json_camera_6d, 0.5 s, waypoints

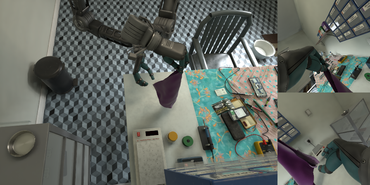R 55 -65 825, 66 75 -1, -71 62 -33, 35, tips 15 22 124, 21 72 125, 4 72 125, -12 73 122. L 157 -88 583, 46 50 74, -83 -6 55, 0, tips 14 -45 125, 22 -51 126, 2 -48 126, -12 -47 121. Base. Camera 859, 7 -40 -91
{"right": {"position": [0.055, -0.065, 0.825], "rotation": [0.246, -0.221, -0.944, -0.714, 0.618, -0.331], "gripper": 0.035, "thumb": [0.015, 0.022, 0.124], "index": [0.021, 0.072, 0.125], "middle": [0.004, 0.072, 0.125], "ring": [-0.012, 0.073, 0.122]}, "left": {"position": [0.157, -0.088, 0.583], "rotation": [-0.319, 0.866, -0.386, -0.831, -0.059, 0.553], "gripper": 0.000, "thumb": [0.014, -0.045, 0.125], "index": [0.022, -0.051, 0.126], "middle": [0.002, -0.048, 0.126], "ring": [-0.012, -0.047, 0.121]}, "base": [0.000, 0.000, 0.000]}

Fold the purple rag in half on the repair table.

{"right": {"position": [0.055, -0.057, 0.807], "rotation": [0.246, -0.221, -0.944, -0.714, 0.617, -0.331], "gripper": 0.022, "thumb": [0.015, 0.029, 0.124], "index": [0.021, 0.065, 0.125], "middle": [0.004, 0.065, 0.125], "ring": [-0.012, 0.065, 0.122]}, "left": {"position": [0.157, -0.088, 0.583], "rotation": [-0.318, 0.866, -0.386, -0.831, -0.059, 0.553], "gripper": 0.001, "thumb": [0.018, -0.075, 0.110], "index": [0.019, -0.032, 0.117], "middle": [0.005, -0.038, 0.121], "ring": [-0.012, -0.047, 0.121]}, "base": [0.000, -0.001, 0.000]}
